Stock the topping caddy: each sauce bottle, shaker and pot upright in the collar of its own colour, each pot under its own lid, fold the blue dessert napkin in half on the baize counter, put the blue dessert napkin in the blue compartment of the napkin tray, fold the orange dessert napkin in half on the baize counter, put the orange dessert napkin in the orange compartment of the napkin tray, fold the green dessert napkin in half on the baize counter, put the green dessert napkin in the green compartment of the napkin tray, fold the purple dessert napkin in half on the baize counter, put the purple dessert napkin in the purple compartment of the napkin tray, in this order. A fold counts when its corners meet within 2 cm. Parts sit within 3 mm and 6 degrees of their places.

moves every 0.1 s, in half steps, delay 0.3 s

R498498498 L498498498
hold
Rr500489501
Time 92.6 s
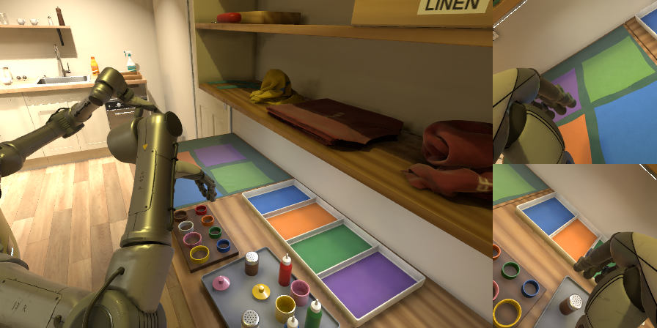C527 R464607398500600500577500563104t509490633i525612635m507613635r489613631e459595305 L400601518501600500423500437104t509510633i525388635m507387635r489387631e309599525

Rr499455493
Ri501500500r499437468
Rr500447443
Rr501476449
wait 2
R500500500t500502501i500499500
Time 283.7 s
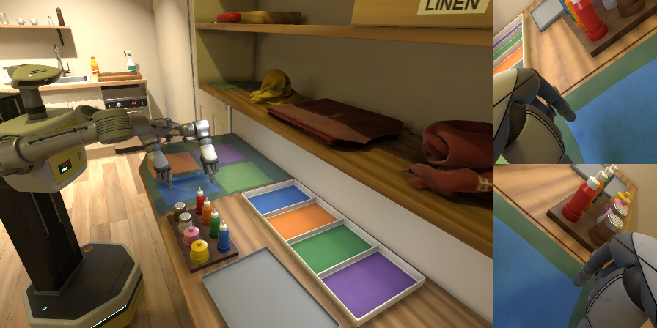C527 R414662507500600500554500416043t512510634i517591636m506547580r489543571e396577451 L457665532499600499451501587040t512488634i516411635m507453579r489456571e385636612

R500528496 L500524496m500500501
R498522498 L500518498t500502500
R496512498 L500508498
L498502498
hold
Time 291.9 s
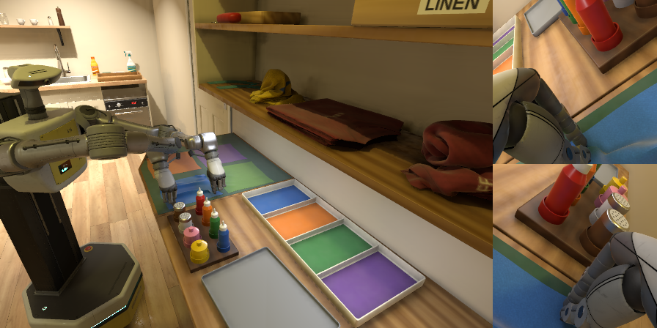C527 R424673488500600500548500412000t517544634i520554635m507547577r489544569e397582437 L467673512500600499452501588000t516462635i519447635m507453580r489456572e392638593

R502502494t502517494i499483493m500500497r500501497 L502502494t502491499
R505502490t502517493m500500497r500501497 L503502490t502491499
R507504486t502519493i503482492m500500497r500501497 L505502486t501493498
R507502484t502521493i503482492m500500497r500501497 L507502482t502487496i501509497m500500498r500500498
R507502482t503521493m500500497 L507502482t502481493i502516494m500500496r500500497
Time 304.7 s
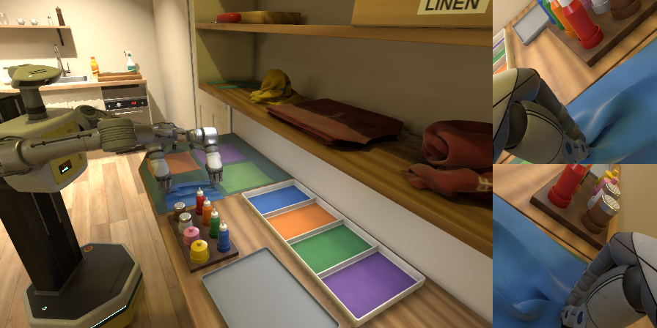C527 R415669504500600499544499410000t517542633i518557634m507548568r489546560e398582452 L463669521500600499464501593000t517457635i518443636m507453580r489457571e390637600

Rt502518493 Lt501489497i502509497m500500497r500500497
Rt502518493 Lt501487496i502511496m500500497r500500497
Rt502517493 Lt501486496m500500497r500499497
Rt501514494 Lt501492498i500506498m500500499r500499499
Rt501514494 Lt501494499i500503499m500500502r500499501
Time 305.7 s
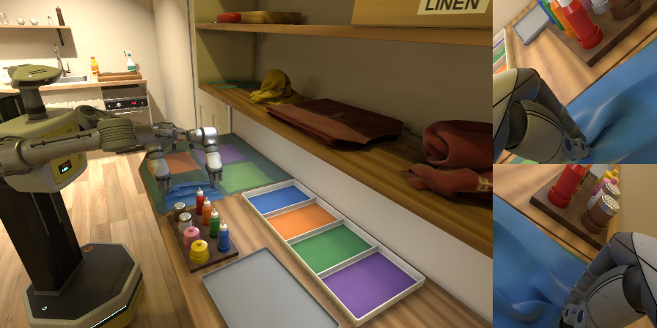C527 R415669504500600499544499410000t517542633i518559635m507547575r489544567e398582452 L463669521500600499464501593000t517456635i518444636m507453576r489456567e390637600

Rt501504500i501496500 Lt502479492i503521491m500500497
Rt501504500i501495499 Lt502483493i503518492m500500497r500499497
Rt501505500i501494498 Lt502482493i504519492m500500497
Rt501506499 Lt502482493i502519492m500499497r500499498
Rt501510497i501490497m500500499r500500499 Lt502479492i503522491r500499498
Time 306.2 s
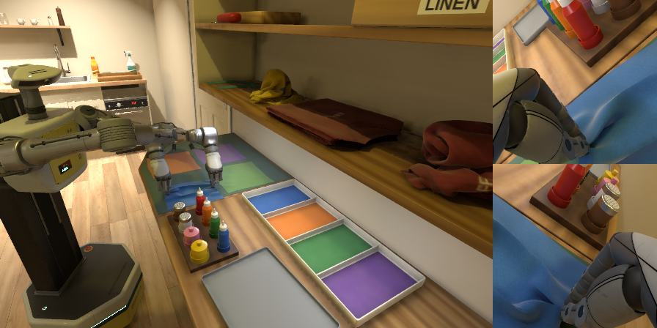C527 R415669504500600499544499410000t517544635i518557636m507547580r489543571e398582452 L463669521500600499464501593000t518454634i519444636m507453572r489455564e390637600

Rt502518493i503482493m500500496r500500497 Lt502481492i504521491
Rt503523490i505476490 Lt501485495i502516494
Rt503523490m500500497r500500497 Lt501493498i501507498m500500502r500501502
Rt502522490m500500497r500500497 Lt501488496i502511496m500501502
Rt502522490m500500497r500500497 Lt501494498i501505499m500501504r500501503
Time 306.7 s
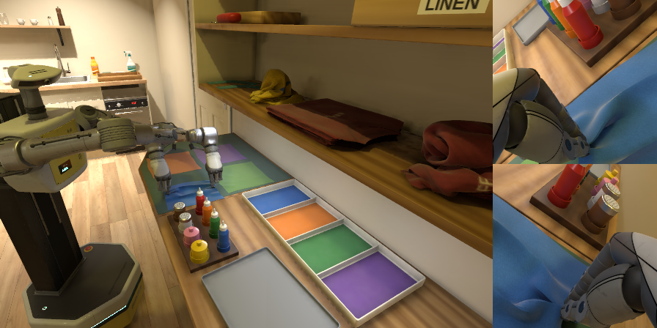C527 R415669504500600499544499410000t518546635i518556636m507547576r489543569e398582452 L463669521500600499464501593000t518455635i518445636m507452570r489454561e390637600

Rt502523491m500500497r500501497 Lt500498499i500501500m500501505r500501504
Rt502523491m500500497r500501497 Li500499500m500500506r500501505
Rt502523491m500500497r500501497 Lt501496499i500501500m500500505r500501505
Rt502523490i504477490m500500497r500501497 Lt502485495i502512495m500500501r500500501
Rt502523490m500500497 Lt502485496i502512496m500500499
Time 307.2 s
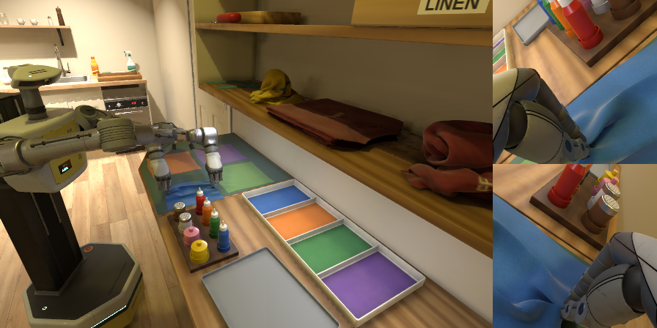C527 R415669504500600499544499410000t518545635i518555636m507547572r489544564e398582452 L463669521500600499464501593000t517457635i518445636m507453576r489456567e390637600

Rt503524490m500501498r500501498 Lt503479492i504519492m500500497r500500497
Rt503525490i504477489r500502499 Lt502479492m500500497r500500497
Rt503525490m500501499 Lt501488496i502512496m500500497r500500497
Rt503525490 Lt501487495i502513495m500500497r500499498
Rt503524490 Lt501488496i502513496m500499497r500499498
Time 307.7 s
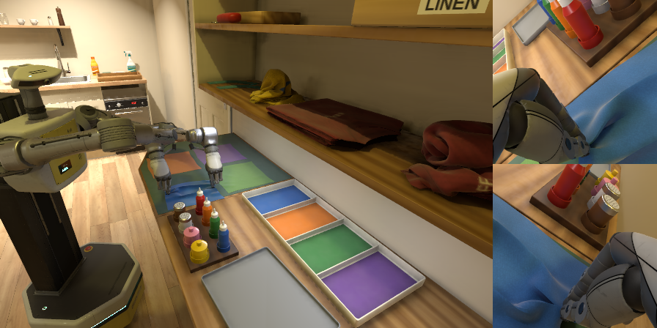C527 R415669504500600499544499410000t518545635i519555636m507548568r489546560e398582452 L463669521500600499464501593000t518455635i518444636m507453575r489456566e390637600

Rt503524490 Lt501488496i502512496m500500499r500499499
Rt503524490 Lt501487496i502513496
Rt503524490 Lt501495498i501504499m500500502r500500502
Rt503524490 Lt501491497i501507498m500500503r500501503
Rt503524490 Lt501488496i502512496m500500502r500501502
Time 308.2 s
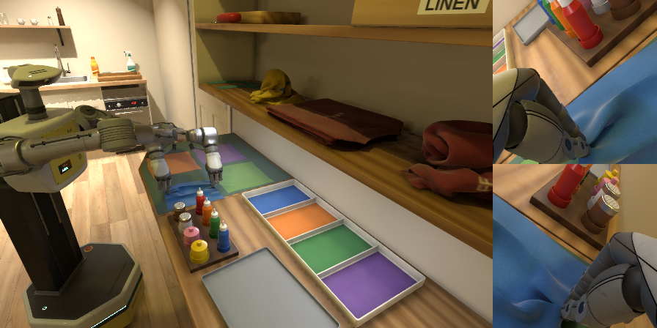C527 R415669504500600499544499410000t518546635i518556636m507549568r489547560e398582452 L463669521500600499464501593000t517456635i518445636m507453572r489455564e390637600

Rt503524490 Lt502484494i503516494m500500499r500500499
Rt503524490 Lt502484494i503515494
Rt503524490 Lt501487496i501511496m500500498
Rt503524490 Lt502484494i501515494r500500499
Rt503524490 Lt502483493i502517493m500500498r500499499
Rt503524490 Lt502485495i503515495
Rt503524490 Lt501484494i501517493
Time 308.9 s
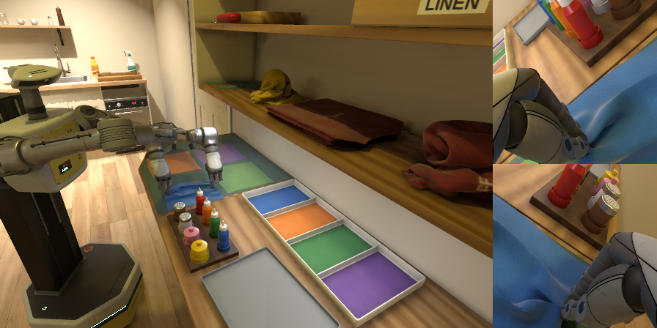C527 R415669504500600499544499410000t518546635i518556636m507549568r489547560e398582452 L463669521500600499464501593000t518455635i518444636m507453573r489455564e390637600

Rt503524490 Lt502483494i500518493r500500499
Rt503524490 Lt501486495i501515494
Rt503524490 Lt501487495i502514495
Rt503524490 Lt501488496i502512496m500500501r500500501
Rt503524490 Lt501487496
Rt503524490 Lt501489497i502510497
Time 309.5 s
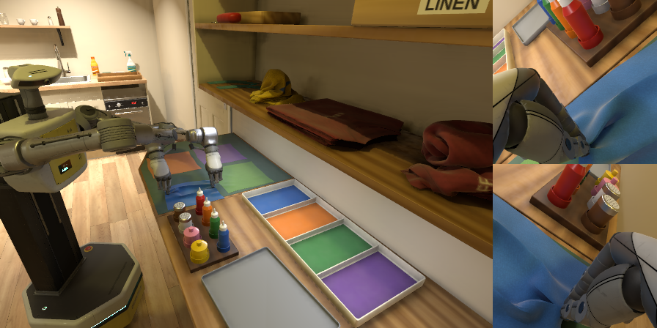C527 R415669504500600499544499410000t518546635i518556636m507549568r489547560e398582452 L463669521500600499464501593000t517456635i518445636m507453572r489454564e390637600

Rt503524490 Lt501493498i501505498m500500502r500501502
Rt503524490 Lt501495498i501504499m500500504r500501503
Rt503524490 Lt501489496i501510496r500501503
Rt503524490 Lt502484494i503517494m500500501r499500500
Rt503524490 Lt502483493i503518493m500500497r500500498
Rt503524490 Lt502482493i503518493r500499497
Rt503524490 Lt500499500i497500500r500500499
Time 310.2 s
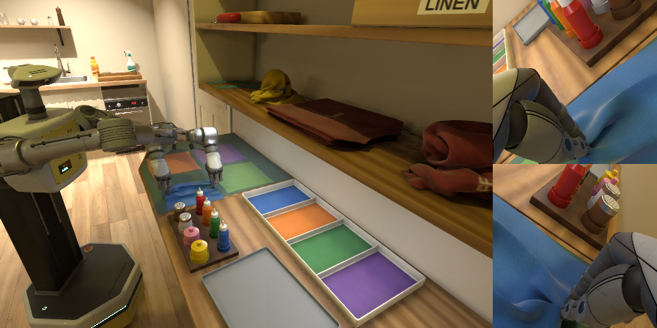C527 R415669504500600499544499410000t518546635i518556636m507549568r489547560e398582452 L463669521500600499464501593000t518455635i518444636m507453575r489456567e390637600

Rt503524490 Li499499500m500500503r500501502
Rt503524490 Lm500500505r500501505
Rt503524490 Lt501491497i501506498
Rt503524490 Lt501496499i499500500m500500503r500500503
Rt503524490 Li500499500m500500502r500500502
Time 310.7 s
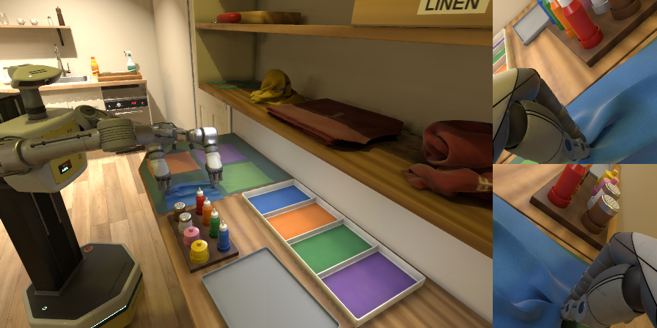C527 R415669504500600499544499410000t518546635i518556636m507549568r489547560e398582452 L463669521500600499464501593000t517458636i518445635m507453575r489456567e390637600

Rt503524490 Lm500500502
Rt503524490 Lt501491497i501507498m500500501
Rt503524490 Lt501496499i499500500
Rt503524490 Li500499500
Rt503524490 Lt502484495i502513495m500500499r500500499
Rt503524490 Lt502482494i503517494m500500497r500500497
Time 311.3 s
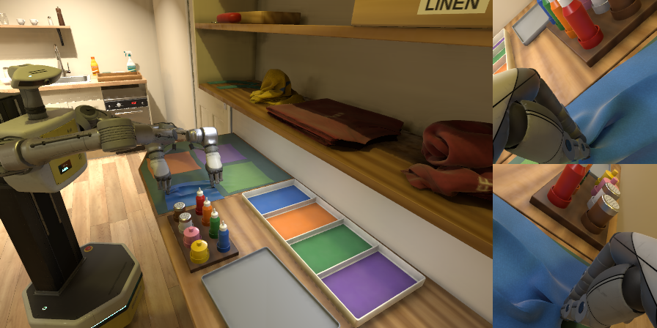C527 R415669504500600499544499410000t518546635i518556636m507549568r489547560e398582452 L463669521500600499464501593000t517457635i518445635m507453579r489456570e390637600

Rt503524490 Lt502480492i503519492
Rt503524490 Lt501486495i502514495m500500497r500500497
Rt503524490 Lt501489496i500511496m500500497r500500497
Rt503524490 Lt501488495i499513495m500500497r500499497
Rt503524490 Lt501491497i502508497
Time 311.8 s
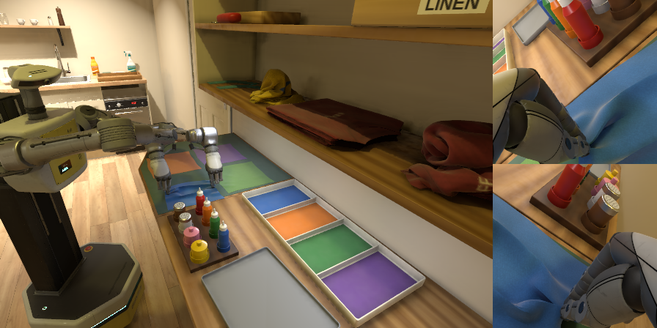C527 R415669504500600499544499410000t518546635i518556636m507549568r489547560e398582452 L463669521500600499464501593000t518454635i521444636m507453576r489456568e390637600

Rt503524490 Lt500498499i500499500m500500501r500500502
Rt503524490 Li500499500m500500504r500501504
Rt503524490 Lm500500505r500501505
Rt503524490 Lm500500504
Rt503524490 Lm500500503r500500502
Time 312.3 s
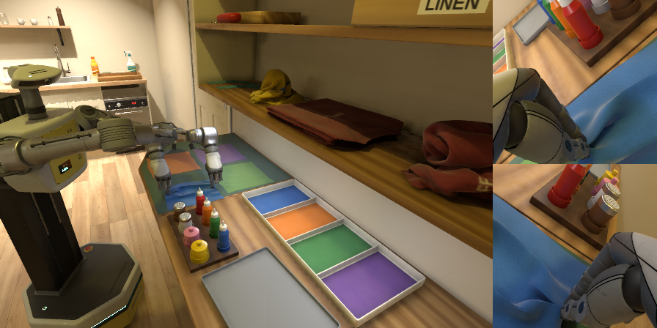C527 R415669504500600499544499410000t518546635i518556636m507549568r489547560e398582452 L463669521500600499464501593000t517458635i519446635m507453574r489456566e390637600

Rt503524490 Lr500500502
Rt503524490
Rt503524490
Rt503524490
Rt503524490
Rt503524490
Rt503524490
Rt503524490
Rt503524490
Rt503524490
Rt503524490
Rt503524490
Rt503524490
Rt503524490
Rt503524490
Rt503524490
Rt503524490
Rt503524490
Rt503524490
Rt503524490
Rt503524490
Rt503524490
Rt503524490
Rt503524490
Rt503524490
Rt503524490
Rt503524490
Rt503524490
Rt503524490
Rt503524490
Rt503524490
Rt503524490
Rt503524490
Rt503524490
Rt503524490
Rt503524490
Rt503524490
Rt503524490
Rt503524490
Rt503524490
Rt503524490
Rt503524490
Rt503524490
Rt503524490
Rt503524490
Rt503524490
Rt503524490
Rt503524490
Rt503524490
Rt503524490
Rt503524490
Rt503524490
Rt503524490
Rt503524490
Rt503524490
Rt503524490
Rt503524490
Rt503524490
Rt503524490
Rt503524490
Rt503524490
Rt503524490
Rt503524490
Rt503524490
Rt503524490
Rt503524490
Rt503524490
Rt503524490
Rt503524490
Rt503524490
Rt503524490
Rt503524490
Rt503524490
Rt503524490
Rt503524490
Rt503524490
Rt503524490
Rt503524490
Rt503524490
Rt503524490
Rt503524490
Rt503524490
Rt503524490
Rt503524490
Rt503524490
Rt503524490
Rt503524490
Rt503524490
Rt503524490
Rt503524490
Rt503524490
Rt503524490
Rt503524490
Rt503524490
Rt503524490
Rt503524490
Rt503524490
Rt503524490
Rt503524490
Rt503524490
Rt503524490
Rt503524490
Rt503524490
Rt503524490
Rt503524490
Rt503524490
Rt503524490
Rt503524490
Rt503524490
Rt503524490
R498494502t502520492i504480491m500500501r500499501 L496492502t501496499i500498500
R494486506t501508496i502492496m500499506r500498505 L492484506t500500499i499495501
R493482514t499496499i499505500m500498509r500497508 L487480515500498500500t500503499i498489501
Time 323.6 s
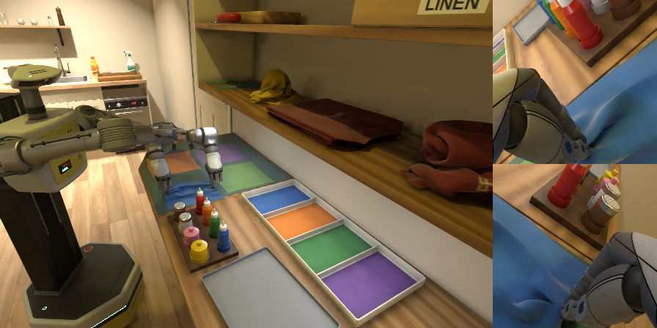C527 R415669504500600499544499410000t518546635i518556636m507549568r489547560e398582452 L463669521500600499464501593000t517458635i518446635m507453580r489456571e390637600

R489484523500498500500t499492500i499507500m500500507r500500507 L482482525500496500500t499504499i498490500
R490490533t499493500m499500507r500499506 L476488534500492500500i499494500
R491494541500496500500m500499504r500499504 L470494540500490500500i500498499
R493498543500494500500i500502500m500499503 L469498542500488502500
R491500541500494500500m500500501e495498540 L469500544500488502500
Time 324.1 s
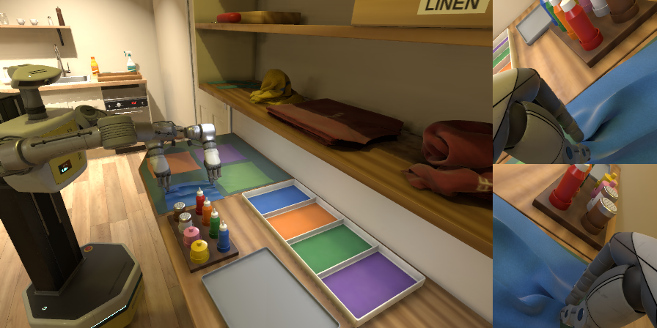C527 R413666509500600499544499410000t517539634i517562635m507548577r489545569e397581456 L460666527501600499461501592001t516462634i517437636m507453580r489456571e388636606

R490504535e493492541 L472504538500490502500
R490510527e492494535 L476510532
R493512516e496502524 L483514523
R495512508 L489514513
R496508504 L494508506
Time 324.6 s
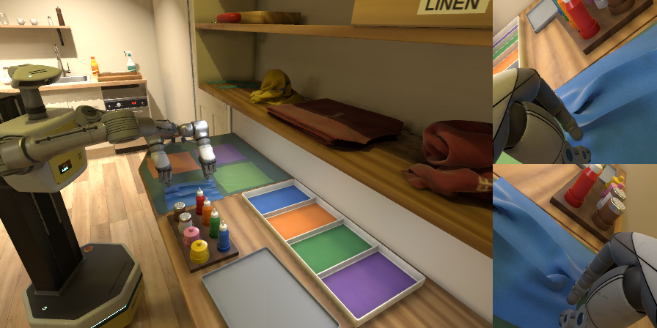C527 R411667519500600499547499412001t516538634i517563635m507547580r489543572e395580467 L453667537500600499453501588001t516463634i517437635m507453580r489456571e380639617

hold
L498498500500498500500
hold
hold
L498498496
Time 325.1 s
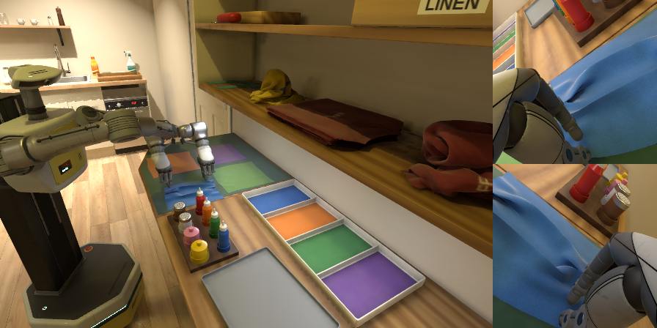C527 R411669521500600499547499412001t516538634i517563635m507547580r489543572e395581469 L452669540500600499452501588001t516463634i517437635m507453580r489456571e379640619

R500502494 L499502492
R499506490 L501504488
R501508490 L501508486
R501510492 L499508488
R502510494 L499508492
R500508496 L500508494
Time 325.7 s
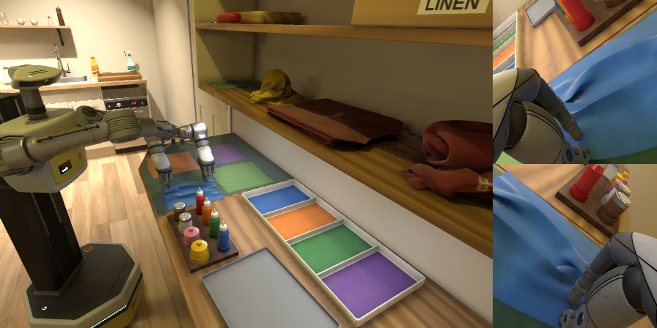C527 R411670520500600499547499412001t516538634i517563635m507547580r489543572e396581468 L452670538500600499452501588001t516463634i517437635m507453580r489456571e379641618

R498504496
R498502496 L498502498
R498502498
hold
hold
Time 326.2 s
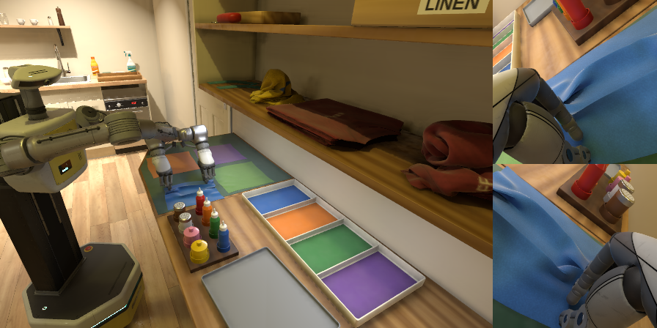C527 R411672519500600499547499412001t516538634i517563635m507547580r489543572e396583468 L452673537499600499452501588001t516463634i517437635m507453580r489456571e379642617

R498498498
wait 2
R498500498 L498500498
L498502498
R498502498 L496502500
R496502502 L494502504
R492502506 L493502510
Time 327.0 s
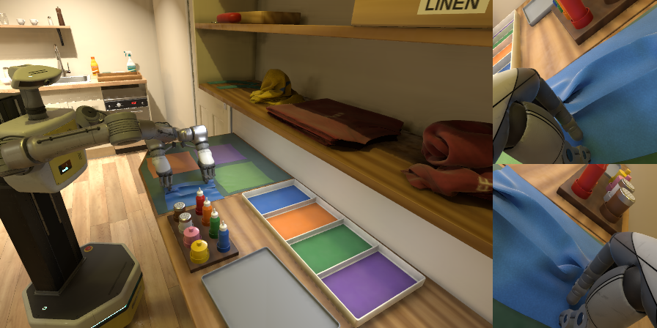C527 R411673519500600499547499412001t516538634i517563635m507547580r489543572e396583468 L452673537500600499452501588001t516463634i517437635m507453580r489456571e379642617

R489502513 L491502517t500500501
R487502519 L487502523t500496499i500504499m500500499r500500499
R485502523 L486502527t500492497i501509497m500500496r500500497
R485500523502498500500 L486502531t500493498
R483500523i500497499 L486500531t500497499i501505499m500500497r500500497
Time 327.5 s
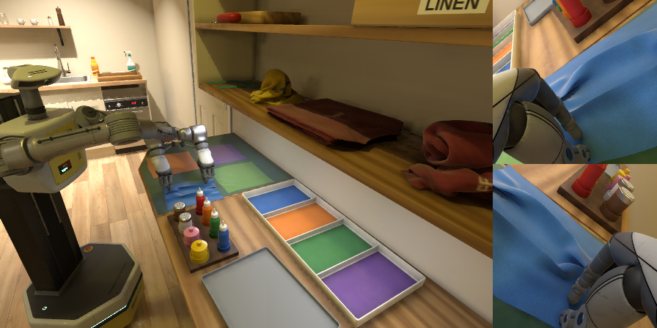C527 R410673521500600499547499412002t517538634i517565636m507547580r489543572e395583470 L451673540500600499452501588000t517459634i517436635m507453580r489456571e377643620

R483500523 L484498529t499498500m500500497r500500497
R483500523 L484500529t499499500m500500497r500500497
R483500523i500498500 L484502529t499500500i500501500m500500497r500500497
R485500521 L486502529t499501500m500500497r500499497
R485500521 L486502529t499502500i499499500m500500499r500499499
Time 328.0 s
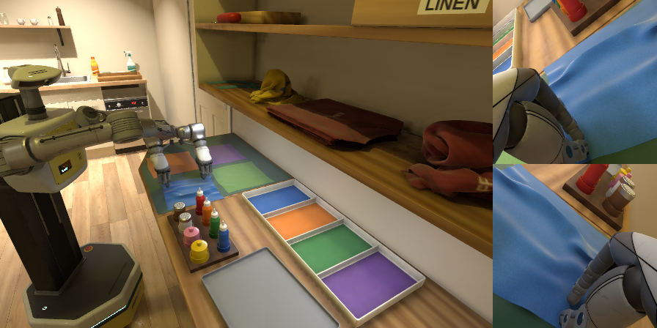C527 R406673528500600499548499412000t517539634i517563635m507547580r489543572e394584476 L447673548500600499452501588000t518455633i518441634m507453574r489456566e372642626

R485500521500500500500 L486502529t499502501m500500501r500499501
R485502521 L486502527i500499500m500500503r500500503
R487500517 L488502525t499502501i500499500m500500503
R489500515i500499500 L491502521m500500503r500501503
R491502511 L493502514502500500500m500500503
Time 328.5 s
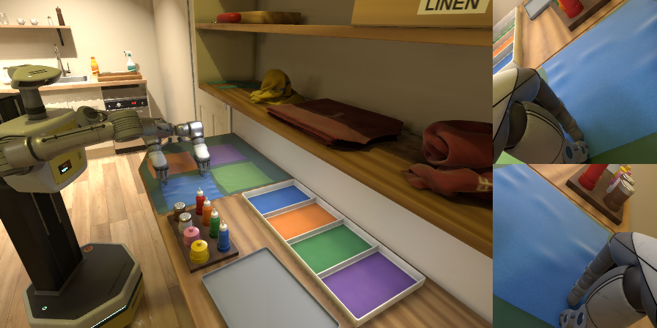C527 R403673533501600499548499412001t517538634i517563636m507547580r489543572e393585481 L444673555500600498452501588000t517457633i517439635m507453574r489455565e367641632

R493502508 L493502512r500501502
hold
Ri500498499 Li500501500m500500501r500500501
Lt500502501r500500501
hold
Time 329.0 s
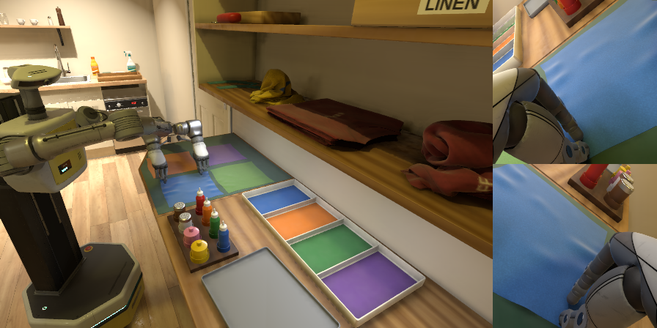C527 R401673536501600499548499412001t516538634i517564636m507547580r489543572e392586484 L442673559500600499452501588000t517457634i517437635m507453577r489457569e364641635

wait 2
R498494498 L500494500m499500501
R500486498t500499501 L500486498
R502480494i500501500 L501480492
R503478486 L503478486t499504500i499498501m500500501r500500502
R506484476 L511482477
R510490469t500500499 L518488469m500500501
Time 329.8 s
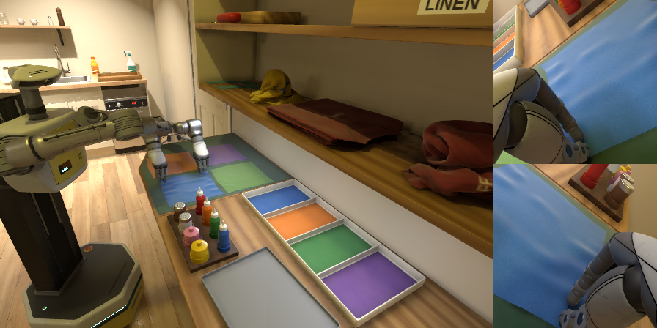C527 R402671536500600499548499412001t516537635i517562635m507547580r489543572e392584483 L443672560500600499452501588000t517459634i517438635m506453579r489457570e365639634

R512496467 L518494469t500501500
R510498471 L514496473500500500500
R505498480 L511496479
R501496486 L507498486
hold
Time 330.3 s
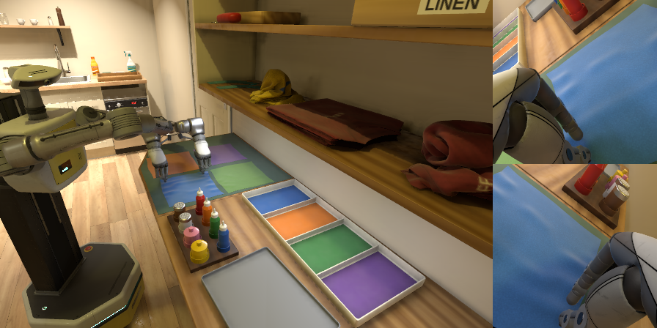C527 R404669530500600500548499412001t516537634i517563635m507547580r489543572e393582476 L446669553500600499452500588002t516463634i517436636m506453580r489457572e371639629

R500498496
hold
hold
hold
Lt499505501i500493501m500500504
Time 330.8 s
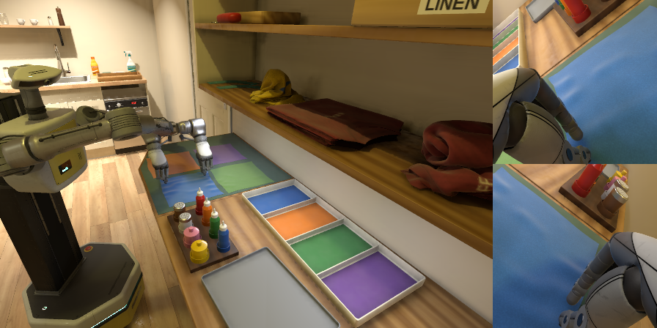C527 R405668528500600499548499412001t516537634i517563635m507547580r489543572e394581475 L448669551500600499452501588002t516463634i517436636m506453580r489457572e372639628

Lt497519503i500481503m499499521
Lt495531502i503465502m498477545
Lt494540498i505466499m498442548
Lt495530496i507474497m500444531
Li506484497m502463509
Lm502483500
hold
